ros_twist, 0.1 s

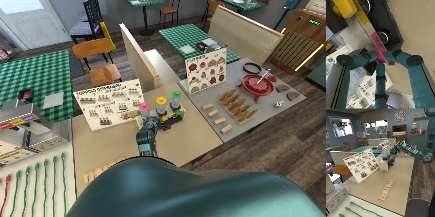R 456 -108 157, 49 0 -87, -44 86 -25, 19, tips 0 -18 152, 15 9 153, -15 9 152. Base. Head -25 55. Camera 95 -31 848, 52 -24 -82, -42 -91 0

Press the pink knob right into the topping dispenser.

twist: {linear: {x: 0.000, y: 0.000, z: 0.000}, angular: {x: 0.00, y: 0.00, z: 0.00}}
gripper: {position: 0.019}
thumb: {thumb_x: 0.000, thumb_y: 0.000, thumb_z: 0.000}
index: {index_x: 0.000, index_y: 0.000, index_z: 0.000}
middle: {middle_x: 0.000, middle_y: 0.000, middle_z: 0.000}
cmd_vel: {linear: {x: 0.000, y: 0.000}, angular: {z: 0.00}}
head: {pan: 0.00, tilt: 0.00}
